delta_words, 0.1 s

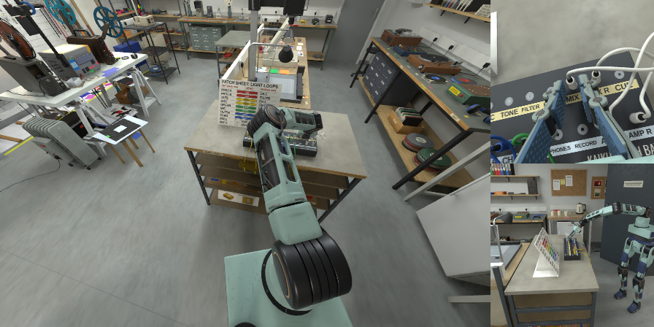R 348 654 789, 14 76 63, 98 -1 -21, 22. Base. Camera 1594, 0 76 65, 100 0 0

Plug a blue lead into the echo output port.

R left 3 up 14 near 11 tipaway 0 open 1 B500500500
